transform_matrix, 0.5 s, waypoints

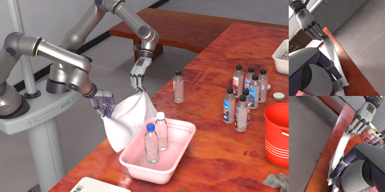R 528 -4 145, 7 0 -100, -3 100 0, 0, tips 16 51 133, 23 61 138, 5 60 137, -12 55 134. L 501 261 146, 9 2 -100, -14 99 1, 0, tips 17 -50 134, 23 -64 138, 5 -59 137, -12 -56 134. Camera 1712 -996 1096, -60 63 -49, 75 66 -6
right matrix: -0.997 -0.034 0.071 0.528 -0.035 0.999 -0.002 -0.004 -0.070 -0.005 -0.998 0.145; gripper: 0.000; thumb: 0.016 0.051 0.133; index: 0.023 0.061 0.138; middle: 0.005 0.060 0.137; ring: -0.012 0.055 0.134
left matrix: -0.985 -0.143 0.091 0.501 -0.142 0.990 0.019 0.261 -0.093 0.006 -0.996 0.146; gripper: 0.000; thumb: 0.017 -0.050 0.134; index: 0.023 -0.064 0.138; middle: 0.005 -0.059 0.137; ring: -0.012 -0.056 0.134

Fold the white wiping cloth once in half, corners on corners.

right matrix: -0.991 -0.112 0.067 0.501 -0.112 0.994 0.003 -0.005 -0.067 -0.004 -0.998 0.209; thumb: 0.021 0.078 0.118; index: 0.021 0.038 0.127; middle: 0.005 0.049 0.131; ring: -0.012 0.056 0.134
left matrix: -0.973 -0.213 0.090 0.454 -0.212 0.977 0.019 0.257 -0.091 -0.001 -0.996 0.211; thumb: 0.021 -0.078 0.119; index: 0.022 -0.040 0.128; middle: 0.005 -0.050 0.132
